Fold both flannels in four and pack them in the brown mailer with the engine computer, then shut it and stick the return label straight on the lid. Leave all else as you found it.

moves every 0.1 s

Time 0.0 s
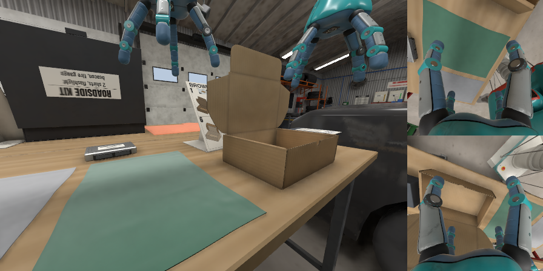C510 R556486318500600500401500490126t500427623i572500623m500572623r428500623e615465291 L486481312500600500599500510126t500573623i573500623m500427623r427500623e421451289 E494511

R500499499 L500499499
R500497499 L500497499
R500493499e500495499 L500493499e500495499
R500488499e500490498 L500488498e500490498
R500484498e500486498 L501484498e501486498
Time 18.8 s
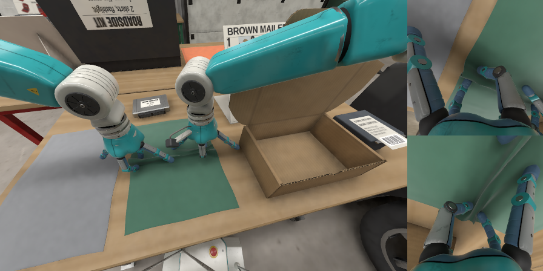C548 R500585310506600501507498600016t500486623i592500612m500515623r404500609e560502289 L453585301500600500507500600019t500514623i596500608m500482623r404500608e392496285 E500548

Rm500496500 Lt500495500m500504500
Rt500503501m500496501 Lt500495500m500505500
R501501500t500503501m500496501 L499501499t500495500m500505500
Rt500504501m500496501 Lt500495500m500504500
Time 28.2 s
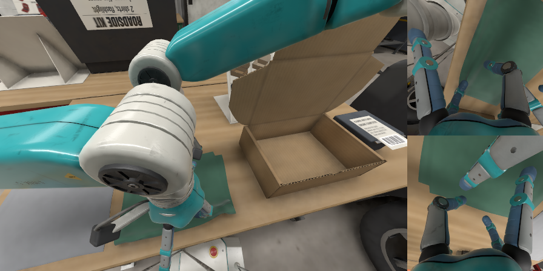C548 R483578300500600500402500518045t500471623i590500614m500529623r404500609e548494291 L489578267500600499402500517045t500529623i594500611m500471623r404500609e417531266 E500548

R498521499500496500500 L501522503
R499517499 L500518500
R500508499 L499508500
L500501499
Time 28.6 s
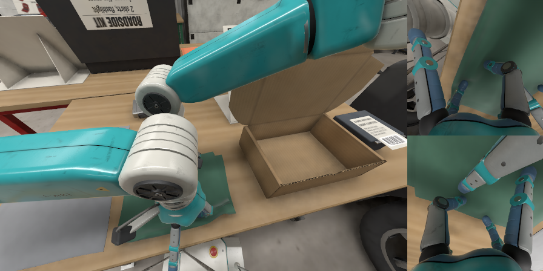C548 R482585300500600500401500515045t500471623i590500614m500529623r404500609e546498288 L489585268500600499401500515045t500529623i594500611m500471623r404500609e417533264 E500548

hold
hold
R497494497 L496494496
R493491495 L493491494
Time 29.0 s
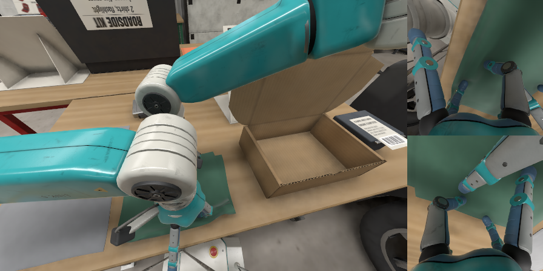C548 R482585300500600500401500515045t500471623i590500614m500529623r404500609e546498288 L488585268500600499401500515045t500529623i594500611m500471623r404500609e416533264 E500548

R491496495 L493497494
R493504496 L494504495
L496504497
hold
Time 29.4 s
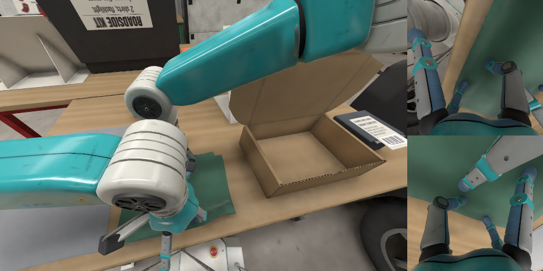C548 R479585298500600500401500515045t500471623i590500614m500529623r404500609e543499287 L486585266500600499401500515045t500529623i594500611m500471623r404500609e414534262 E500548

R500499499
hold
hold
hold
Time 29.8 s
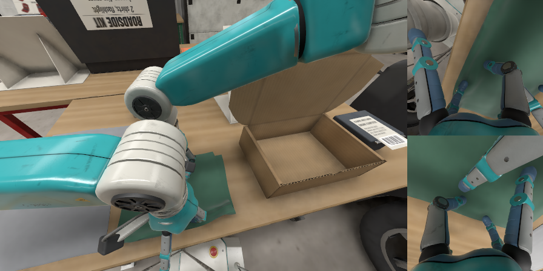C548 R479585298500600500401500515045t500471623i590500614m500529623r404500609e543499287 L486585266500600499401500515045t500529623i594500611m500471623r404500609e414534262 E500548

Rt500505500i506500495m500495500 L500499499t500495500m500505500
R500500500 L500500499
Ri506500495 Lt500495500
Rt500505500m500496500 L500501500t500495500m500505500
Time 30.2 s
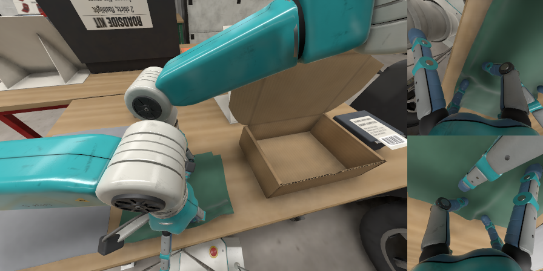C548 R479585298500600500401500515038t500474623i594500611m500526623r404500609e543499287 L486585266500600499401500515038t500525623i594500611m500474623r404500609e414534262 E500548

R501501499m500496500 Lt500495500m500504500
Rt500505500m500496500 Lt500495500m500504500
Rt500504500m500496500 L500500499t500495500m500504500
Rt500504500 Lt500495500m500504500
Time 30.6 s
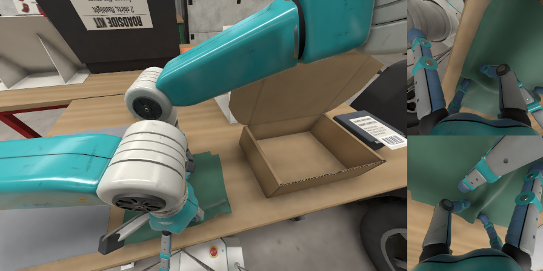C548 R479585298500600500401500515027t500480623i596500609m500521622r404500609e543499287 L486585266500600499401500515027t500519623i594500611m500479623r404500609e414534262 E500548

R500500500t500504501m500497501 Lt500495500m500504500
Rt500504501m500497501 L500501499t500496500m500504500
Rt500504500m500497501 Lt500496500m500504500
R500501500t500505500m500496500 Lt500496500
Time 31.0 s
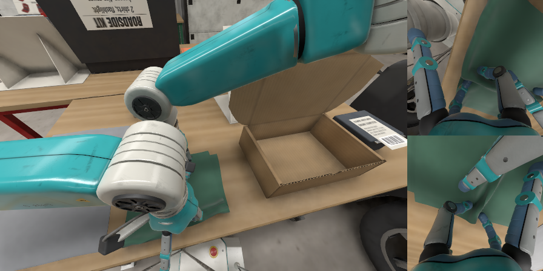C548 R479585298500600500401500515019t500485623i596500609m500517623r404500609e543499287 L486585266500600500401500515017t500513623i594500611m500483622r404500609e414534262 E500548

Rt500505500m500495500 Lt500496501m500503501
Rt500505500 Lt500496501m500503501
Rt500505500m500496501 Lt500496501m500504501
Rt500505500m500496500 Lt500495500m500505500
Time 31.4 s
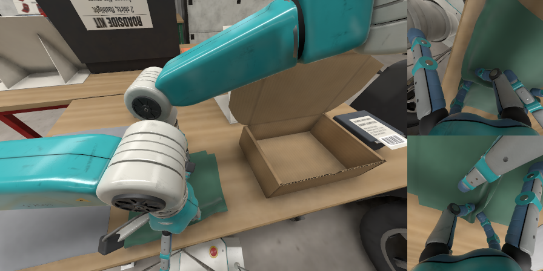C548 R479585298500600500401500515008t500491623i596500609m500512623r404500609e543499287 L486585266500600500401500515008t500508623i594500611m500487623r404500609e414534262 E500548

Rt500505500m500496500 L500501499t500495500m500505500
Rt500505500m500495500 Lt500494500m500505500
Rt500500499 L500501499t500500499m500505500
Rt500499499m500496500 Lm500506499
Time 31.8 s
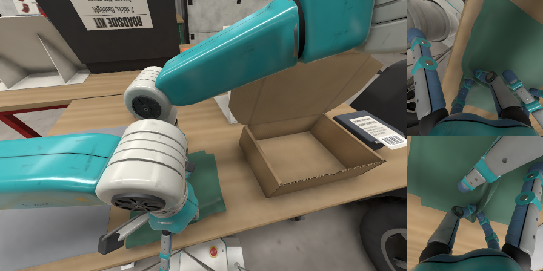C548 R479585298500600500401500515004t500493624i596500609m500510624r404500609e543499287 L486585266500600500401500515002t500505625i594500611m500490624r404500609e414534263 E500548

Rt500508496i499500501m500491495 Lt500493496i502500498m500507496
Rt500514493i497500503m500485491r503500502 Lt500487494i499500500m500513492r502500502
R502496500t500518491i494500505m500481487r505500505 L500496499t500482491i497500503m500519487r505500504
R501488500t500517490i493500505 L501487499t500483490i495500504m500521486r507500505
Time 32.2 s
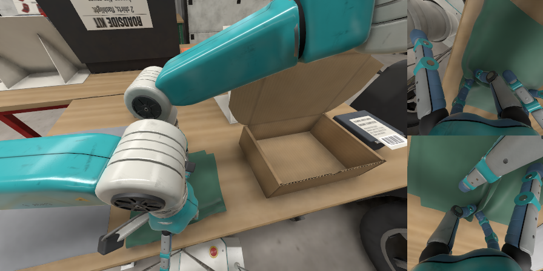C548 R479585298500600500401500515001t500494624i594500611m500508623r407500611e543499287 L486585266500600499401500515000t500505624i592500613m500491624r405500610e414534263 E500548

R500482501i494500504r505500504 L502481500i495500503r506500505
R500480500i495500504r505500504 L502480499i496500503r505500504e503501500
R500485499500501500500i494500504r505500504 L501486499i495500503r506500504
R500492499r506500504 Li494500504
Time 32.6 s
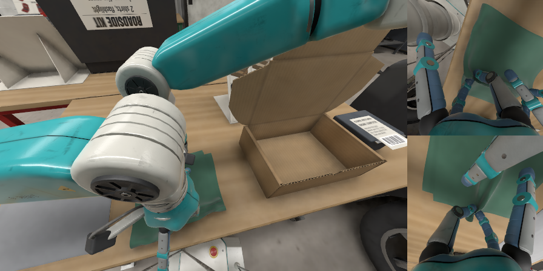C548 R479578298500600500401500515001t500494624i588500615m500508623r411500615e545495289 L486578266500600499401500515000t500504624i587500616m500491624r411500615e415533263 E500548

R500497500i495500503 Li496500502r504500503
Ri495500503r503500502 L500498499i496500502r505500503
Ri495500503r503500502
Rr503500502 Li496500502r501500501
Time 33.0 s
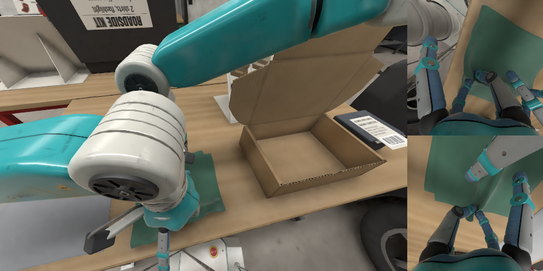C548 R479578298500600500401500516001t500494624i581500620m500508623r416500618e545494290 L486578266500600499401500515000t500504624i581500619m500491624r419500620e415533263 E500548

Rr502500501 Li496500502r501500501
Li494500503r502500501
Li495500502r501500500
Rr501500500 Li492500504r508500504
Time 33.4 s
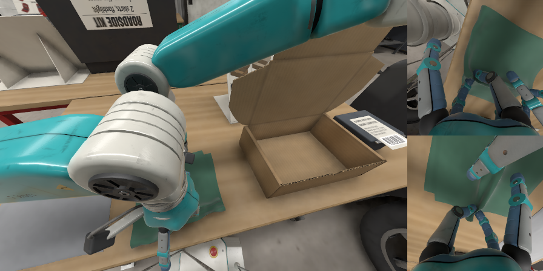C548 R479578298500600500401500516001t500494624i579500621m500508623r419500619e545494290 L486578266500600499401500515000t500504624i576500622m500491624r420500621e415533263 E500548

Rr502500501 Li492500503r508500504
Rr502500501 Li491500503r508500504
Rr503500501 Li491500503r508500504
Li491500503r509500503
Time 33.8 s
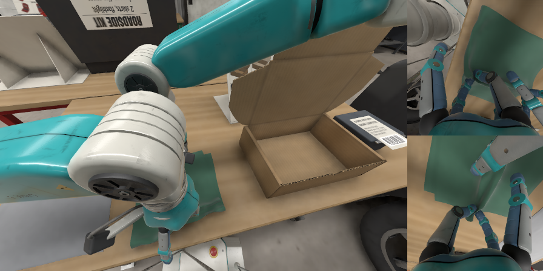C548 R479578298500600500401500516001t500494624i579500621m500508623r421500620e545494290 L486578266500600499401500515000t500504624i566500625m500491624r428500625e415533263 E500548

Rr502500501 Li491500502r509500503
Rr502500501 Li491500502
Li491500502r507500502
Li491500501r507500502
